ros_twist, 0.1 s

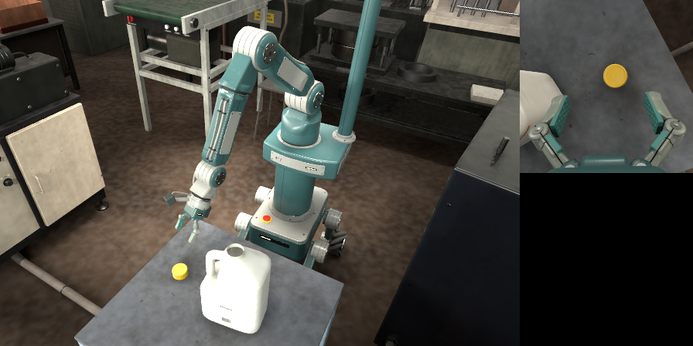R 590 -140 146, 58 -14 -81, -45 -88 -17, 70. Camera 1160 332 935, -73 -31 -61, -42 91 4

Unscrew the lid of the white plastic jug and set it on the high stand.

twist: {linear: {x: -0.014, y: -0.001, z: 0.022}, angular: {x: -0.02, y: -0.10, z: 0.00}}
gripper: {position: 0.070}
